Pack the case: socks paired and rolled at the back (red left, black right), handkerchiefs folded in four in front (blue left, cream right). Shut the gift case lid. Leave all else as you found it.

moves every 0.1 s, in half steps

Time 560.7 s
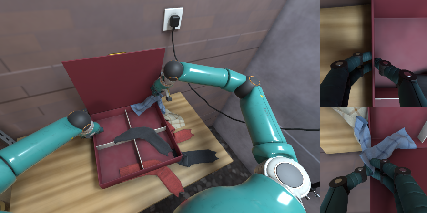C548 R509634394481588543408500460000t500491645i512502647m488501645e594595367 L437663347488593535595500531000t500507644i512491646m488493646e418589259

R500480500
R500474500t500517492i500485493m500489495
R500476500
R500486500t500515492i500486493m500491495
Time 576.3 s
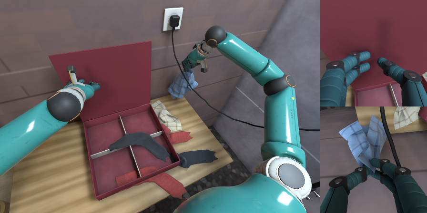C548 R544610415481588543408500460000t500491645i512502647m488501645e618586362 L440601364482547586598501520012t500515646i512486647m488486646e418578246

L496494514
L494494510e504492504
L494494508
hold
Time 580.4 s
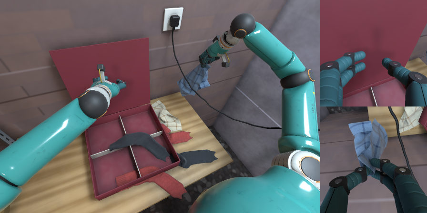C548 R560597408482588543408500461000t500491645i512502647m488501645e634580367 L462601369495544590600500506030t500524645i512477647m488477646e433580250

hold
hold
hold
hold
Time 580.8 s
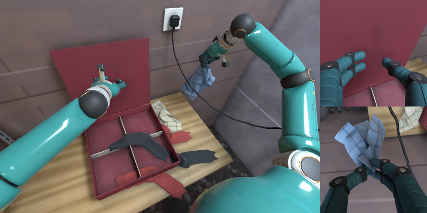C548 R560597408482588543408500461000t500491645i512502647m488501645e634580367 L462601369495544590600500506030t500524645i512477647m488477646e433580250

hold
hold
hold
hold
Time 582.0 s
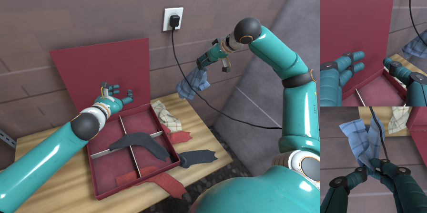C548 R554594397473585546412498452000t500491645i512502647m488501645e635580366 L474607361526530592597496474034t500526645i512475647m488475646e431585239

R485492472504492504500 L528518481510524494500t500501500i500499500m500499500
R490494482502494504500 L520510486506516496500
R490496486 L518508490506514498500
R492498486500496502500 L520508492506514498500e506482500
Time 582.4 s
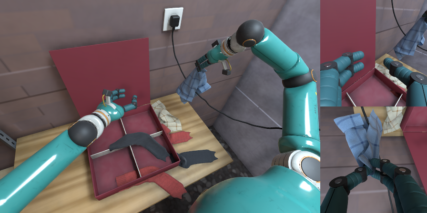C548 R551592393469583546414496449000t500491645i512502647m488501645e635580366 L479609358538524589592495462036t500527645i512474647m488474646e430586237

R492498486502496502500 L516510492504512498500e510466502
R492496486504496502500 L516506490506512496500t500501500i500499500m500499500e512462502
R486492478504494504500 L522512485510518496500e512466506
R483492470504492504500 L530518479512524496500t500501500i500498500m500499500e506482510
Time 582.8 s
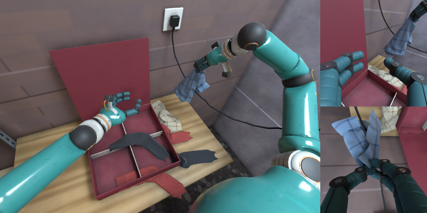C548 R549592389466581547416496446000t500491645i512502647m488501645e635579366 L483610356547518586588496453037t500528645i512474647m488474647e433579238

R481490466504490506500 L537520475512530494500i500499500m500499500e500498514
R479492462506490506500 L541524473512532494500t500501500i500499500m500499500e496508522
R479492462506490506500 L543524473514534494500t500501500i500499500m500499500e495514526
R481488466506490506500 L541522475514532494500e495516530
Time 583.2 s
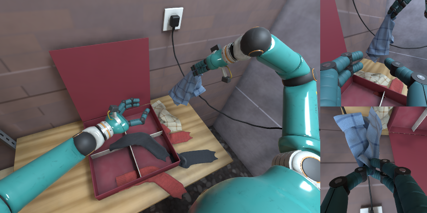C548 R544589380458577547421495439000t500491645i512502647m488501645e634578366 L494615349569507572572499431039t500529645i512472647m488473647e432580241

R486494478502492504500 L526516485508520496500
L510502494504508498500
R500500498
hold
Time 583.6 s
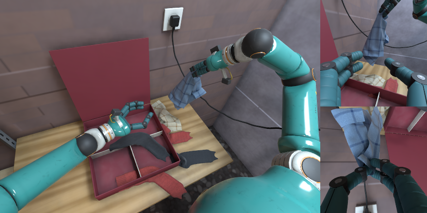C548 R543588378456577547423494437000t500491645i512502647m488501645e633578366 L496616348573503568568500427039t500529645i512472647m488472647e432581244

hold
hold
hold
hold
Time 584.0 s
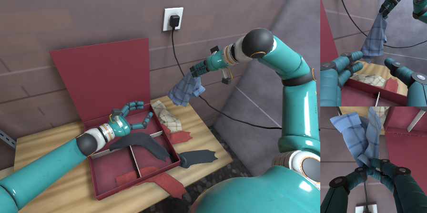C548 R543588378456577547423494437000t500491645i512502647m488501645e633578366 L496616348573503568568500427039t500529645i512472647m488472647e432581244

hold
hold
hold
hold
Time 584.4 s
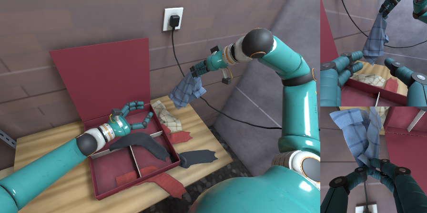C548 R543588378456577547423494437000t500491645i512502647m488501645e633578366 L496616348573504568568500427039t500529645i512472647m488472647e432581244

hold
hold
hold
hold
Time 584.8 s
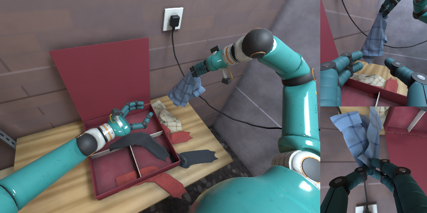C548 R543588378456577547423494437000t500491645i512502647m488501645e633578366 L496616348573504568568500427039t500529645i512472647m488472647e432581244

hold
hold
hold
hold
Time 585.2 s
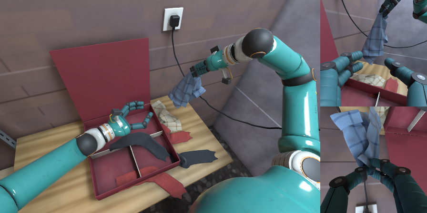C548 R543588378456577547423494437000t500491645i512502647m488501645e633578366 L496616348573504568568500427039t500529645i512472647m488472647e432581244

hold
hold
hold
hold
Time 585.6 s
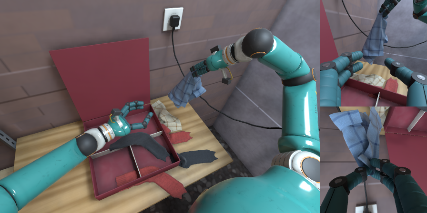C548 R543588378456577547423494437000t500491645i512502647m488501645e633578366 L496616348573504568568500427039t500529645i512472647m488472647e432581244

hold
hold
hold
hold
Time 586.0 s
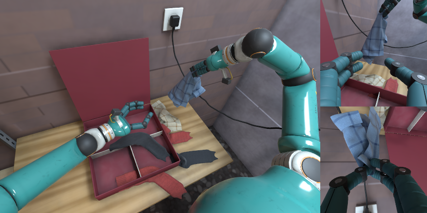C548 R543588378456577547423494437000t500491645i512502647m488501645e633578366 L496616348573504568568500427039t500529645i512472647m488472647e432581244

hold
hold
hold
hold
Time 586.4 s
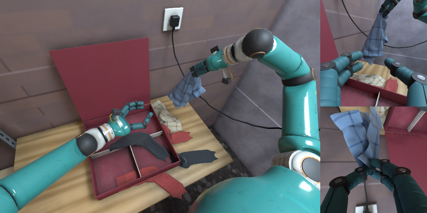C548 R543588378456577547423494437000t500491645i512502647m488501645e633578366 L496616348573504568568500427039t500529645i512472647m488472647e432581244

hold
hold
hold
hold
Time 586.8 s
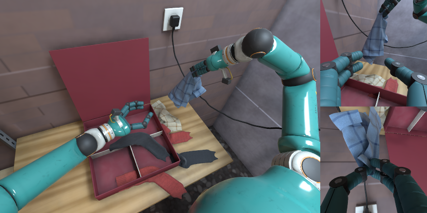C548 R543588378456577547423494437000t500491645i512502647m488501645e633578366 L496616348573504568568500427039t500529645i512472647m488472647e432581244

hold
hold
hold
hold
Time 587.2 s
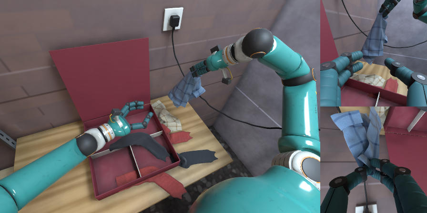C548 R543588378456577547423494437000t500491645i512502647m488501645e633578366 L496616348573504568568500427039t500529645i512472647m488472647e432581244

hold
hold
R496482500
R492464500
R490454498
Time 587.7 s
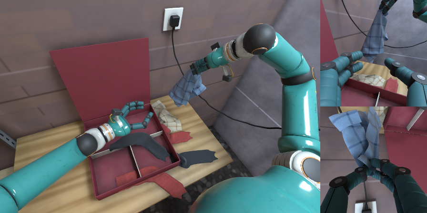C548 R542586379456577547423494437000t500491645i512502647m488501645e631576366 L496616348573504568568500427039t500529645i512472647m488472647e432581244

R492454496e480472494
R492454496
R492454498502500500500
R490454498
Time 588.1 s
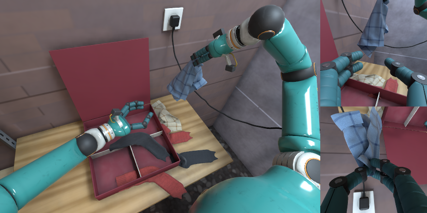C548 R540574378456577547423494437000t500491645i512502647m488501645e627571365 L496616348573504568568500427039t500529645i512472647m488472647e432581245

R490454498
R490454496 L500500500
R492458498
R496476498
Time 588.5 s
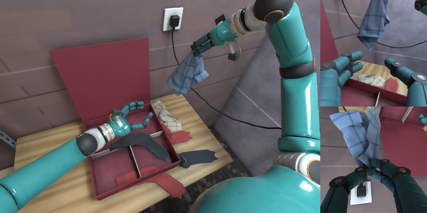C548 R538564377456577547423494437000t500491645i512502647m488501645e621566363 L496616348573503568568500427039t500529645i512472647m488472647e432581245

hold
R500500500
hold
hold
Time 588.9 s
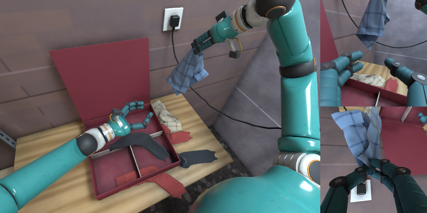C548 R538564377456576547423494437000t500491645i512502647m488501645e621566363 L496616348573504568568500427039t500529645i512472647m488472647e432581245

hold
hold
hold
hold
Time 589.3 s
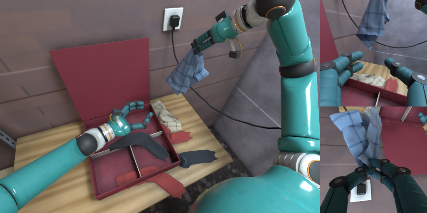C548 R538564377456576547423494437000t500491645i512502647m488501645e621566363 L496616348573504568568500427039t500529645i512472647m488472647e432581245

hold
hold
hold
hold
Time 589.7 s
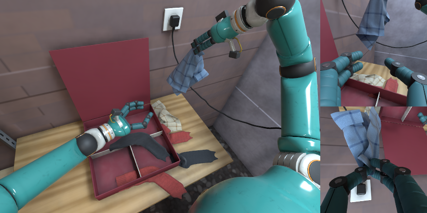C548 R538564377456576547423494437000t500491645i512502647m488501645e621566363 L496616348573504568568500427039t500529645i512472647m488472647e432581245

hold
hold
hold
hold
hold
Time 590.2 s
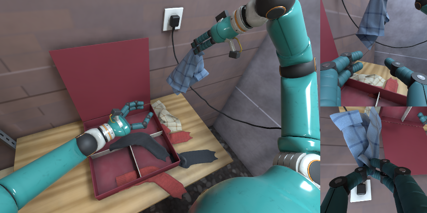C548 R538564377456576547423494437000t500491645i512502647m488501645e621566363 L496616348573504568568500427039t500529645i512472647m488472647e432581245

R498500500500506500500 L516500510498490500500e498512500
R498498498500512500500e492490494 L534500521494480502500e496518506
R498498496500514500500 L540504519492478504500
R498496496500512500500 L534504513494482504500i500501500
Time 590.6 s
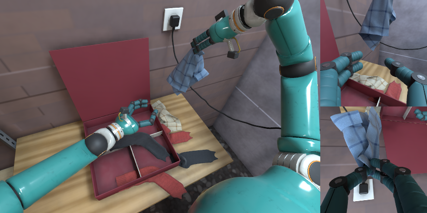C548 R538563377459576550419494442000t500491645i512502647m488501645e619564362 L501616351565507576576499435040t500529645i512472647m488472647e431584246

R498502500500508500500 L530506511496486502500
R498500500500508500500 L526502513496488500500
R498500498500508500500 L526502515496486502500
R498498498500510500500 L532502517494482502500
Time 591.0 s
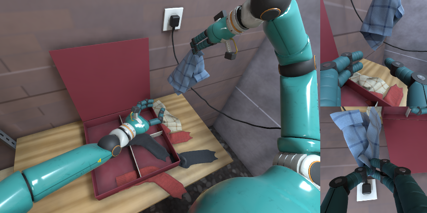C548 R537563377463576552415494448000t500491645i512502647m488501645e617563361 L508617354557510581582497443039t500529645i512473647m488472647e432582252

R498500498500514500500 L540504521492476504500
R498500498500516500500 L543506523492474504500t500499500m500501500e546438579
R498500496500516500500 L547508525490470506500e554450587
R496500496500516500500 L551508527490468506500e564460597
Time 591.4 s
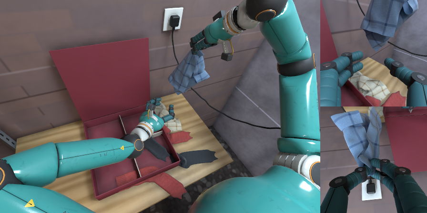C548 R537563376469577556410494457000t500491645i512502647m488501645e614561360 L517618359541517590591497459038t500528645i512473647m488473647e442570268

R496500498500518500500 L555506527490468504500e578458600
R496500498500518500500 L555506527488468504500i500501500e594454596
R496500496500518500500 L555504529490468504500e598466588
R496500496500520500500 L555504529490468504500e596482580
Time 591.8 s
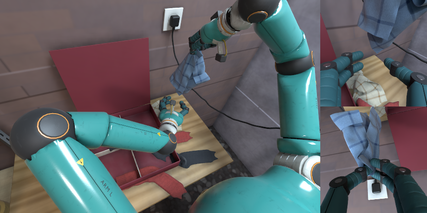C548 R536563376476577559405494468000t500491645i512502647m488501645e610559359 L527619364521524595598498479038t500528645i512473647m488473647e461561289

R496502498500520500500e484484488 L553506527490468504500e600486568
R496500498502514500500e492482488 L545504523492474504500
R500500498502508500500 L526502513494486502500
R500498498
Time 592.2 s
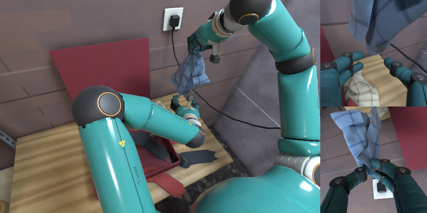C548 R536563375483576563402494481000t500491645i512502647m488501645e608556357 L537621370501531595600500499037t500528645i512474647m488473647e478558300

L498500500
hold
hold
hold
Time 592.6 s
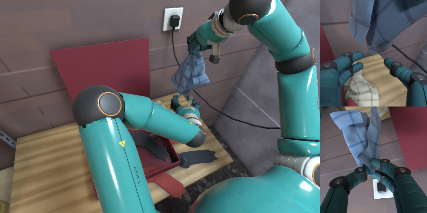C548 R536563375484576563402495481000t500491645i512502647m488501645e608556357 L537621370500531595600500500037t500528645i512474647m488473647e478558300

hold
hold
hold
hold
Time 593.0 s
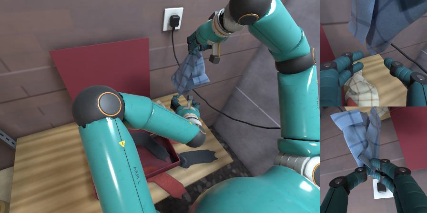C548 R536563375484576563402495481000t500491645i512502647m488501645e608556357 L537621370501531595600500500037t500528645i512474647m488473647e478558300

hold
hold
hold
hold
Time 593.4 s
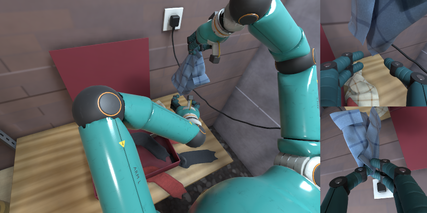C548 R536563375484576563402495481000t500491645i512502647m488501645e608556357 L537621370501531595600500500037t500528645i512474647m488473647e478558300

hold
hold
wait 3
L496484490500492500500t500499500i500501500m500501500e496502498
L490468480500486500500t500497499i500503499m500502499e490500494
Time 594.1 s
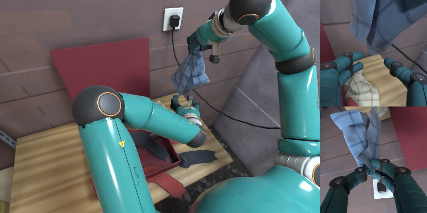C548 R536563375484576563402495481000t500491645i512502647m488501645e608556357 L537619369498531595600500502037t500528645i512474647m488473647e478559300

R500500500 L489462476500484500500t500498500i500501500m500502500e490500494
L491462476500484502500t500495499i500504499m500504499e494498496
L491464476500486502500t500499500i500501500m500501500e502492494
L492466480502486500500t500495499i500505499m500504499e502494496
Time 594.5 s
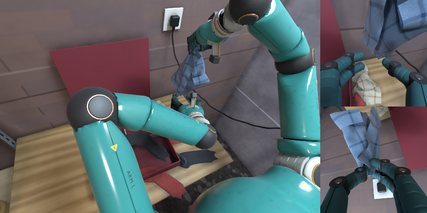C548 R536563375484576563402495481000t500491645i512502647m488501645e608556357 L534611364488531594599500513030t500524645i512477646m488476646e476558298

L494474500t500501501i500499501m500500501e494510504
L494488522500496500500e490516506
L493492530e492510504
L495494530i500499500
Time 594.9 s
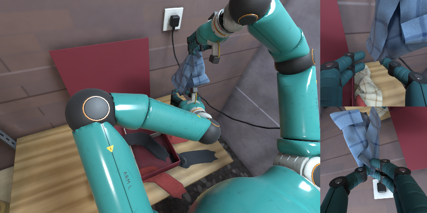C548 R536563375484576563402495481000t500491645i512502647m488501645e608557357 L532607367483531594598500518031t500524646i512477647m488476647e475560299

L495492530
L495494528
L498496518
hold
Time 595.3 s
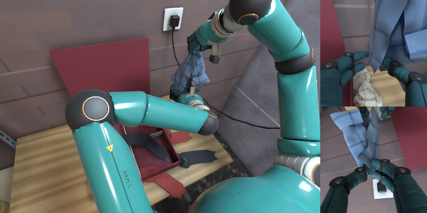C548 R536563375484576563402495481000t500491645i512502647m488501645e608556356 L532606372483531594598500518031t500525646i512476647m488476647e474560299

hold
hold
Lt500494500i500505500m500505500
hold
Lt500494500i500505500m500506500
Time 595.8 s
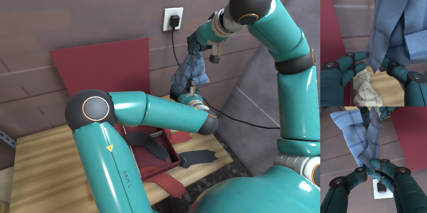C548 R536563375484576563402495481000t500491645i512502647m488501645e608556357 L532606372483531594598500517027t500522646i512478647m488478647e474561299

Lt500494500i500505500m500506500
Lt500494500i500505500m500506500
Lt500494500i500505500m500506500
Lt500494500i500505500m500506500
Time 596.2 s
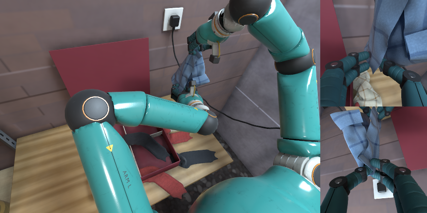C548 R536563375484576563402495481000t500491645i512502647m488501645e608556357 L532606372483531594598500517011t500514646i512485647m488486647e474561299

Lt500494500i500505500m500506500
Lt500494500i500505500m500506500
Lt500494500i500505500m500506500
Lt500494500i500505500m500506500
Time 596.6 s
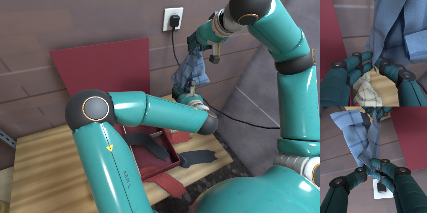C548 R536563375484576563402495481000t500491645i512502647m488501645e608556357 L532606372483531594598500517000t500507646i512490647m488492647e474561299

Lt500494500i500506500m500506500
Lt500495499i500506500m500507499
Lt500497498i500507499
Lt500489495i500507497m500510496
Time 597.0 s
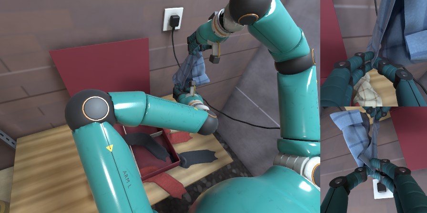C548 R536563375484576563402495481000t500491645i512502647m488501645e608556357 L532606372483531594598500517000t500507647i512494648m488494649e474561299

Lt500476487i500516491m500519490
Lt500466477i500524485m500528483
Lt500464474i500527484m500531481
Li500525485
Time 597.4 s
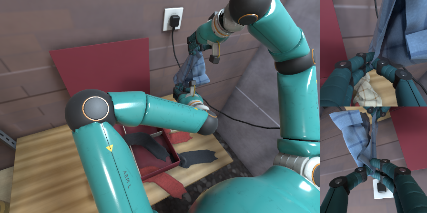C548 R536563375484576563402495481000t500491645i512502647m488501645e608556357 L532606372483530594598500517000t500503646i512497646m488495648e474561299

hold
hold
L500502500
hold
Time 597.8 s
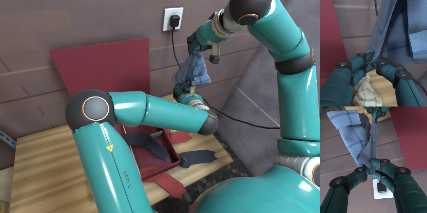C548 R536563375484576563402495481000t500491645i512502647m488501645e608556357 L532606372483530594598500518000t500502646i512498645m488496648e474561299

R504502502 L494496498
R516512508 L478474492
R526522513 L466454483
R532526513 L462448479
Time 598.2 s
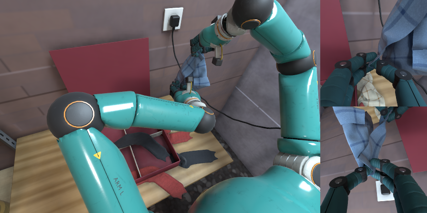C548 R540567377484576563402495481000t500491645i512502647m488501645e611558358 L527599370483530594598500517000t500502646i512498645m488496648e470558294

R532526513498500500500 L463448477
R530526515 L465446477
R526528513 L465446477498500498500
R516528506 L472450479496502486500e457502455
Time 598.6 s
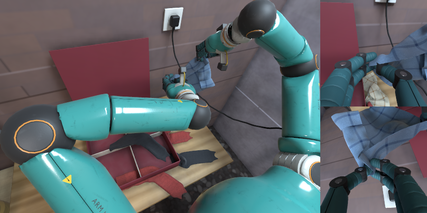C548 R546572380483577562402494481000t500491645i512502647m488501645e618563361 L519588365484532594599498517000t500502646i512498645m488496648e462555283

R504530500 L478452480495502476500m500529482e455516463
R498530498 L478452482495502474500e457518463
R498530498e508506502 L478452482497504474500e461516461
R500528496i500486493e514498496 L478454482497504474500e467508455
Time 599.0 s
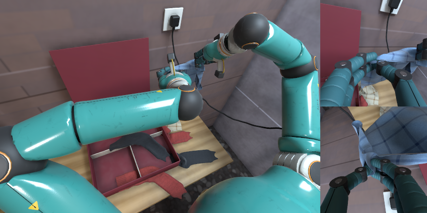C548 R546578379483577562402494481000t500491645i512503647m488501645e621565362 L515579361493537593597481515000t500502646i512498645m488496648e452558275

R502530496t500517491i500484492m500489494e516496494 L478454482495502474500e479488440
R506532500t500521489i500480490m500486493e514502500 L478452482495502472500e490472426
R508528502t500523486i500475487m500484491 L478454484499502474500t500467476i500522487e494472428
R510522506t500526484i500469483m500481489 L482468488500498484500e495486454
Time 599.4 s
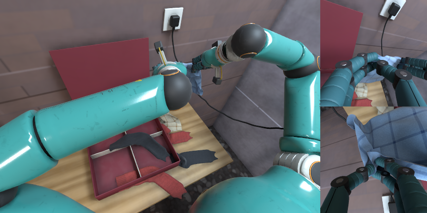C548 R544583377480576562402492480000t500494644i512513651m488502645e623564361 L513571358504541591592463513000t500503646i512500645m488497648e450554262

Rt500527482i500464480m500478487 Le496498478
R514516514t500528481i500461478m500476486 L486484496
Rt500527481 L486482496504498498500
L486484494
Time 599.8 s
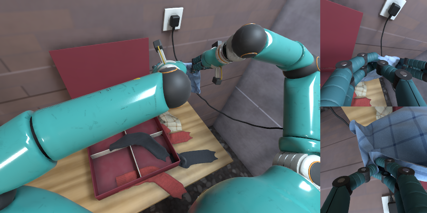C548 R544583377480576561403490479000t500497643i512512650m488503646e623565361 L513570358504542591592462513000t500503646i512500645m488497648e450553261

R500502500500500500500m500475485 L500500500500500500500
R502502502
hold
L494496496
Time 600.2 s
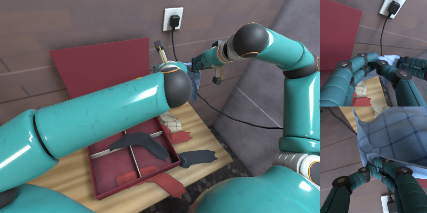C548 R544582376478576561403489479000t500497643i512506649m488503646e623565362 L514571358504543590592463513000t500503646i512500645m488497648e451553262

hold
hold
Rt500524482i500468481m500475485
Rt500515489i500478487m500484490
